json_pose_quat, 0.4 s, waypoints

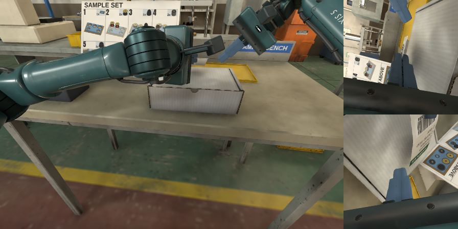R 608 -82 130, 16 64 -75, 19 73 66, 0. L 544 8 142, 91 -32 -26, -28 0 -96, 0. Base. Head 7 36. Camera 116 11 262, 81 10 -58, 12 -99 0
{"right": {"position": [0.608, -0.082, 0.130], "rotation": [0.042, 0.116, 0.929, 0.350], "gripper": 0.000}, "left": {"position": [0.544, 0.008, 0.142], "rotation": [0.327, -0.487, 0.628, -0.511], "gripper": 0.000}, "base": [0.000, 0.000, 0.000], "head": [0.122, 0.621]}

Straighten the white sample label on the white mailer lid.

{"right": {"position": [0.608, -0.082, 0.129], "rotation": [0.041, 0.113, 0.929, 0.350]}, "left": {"position": [0.545, 0.001, 0.138], "rotation": [0.326, -0.487, 0.628, -0.512]}}
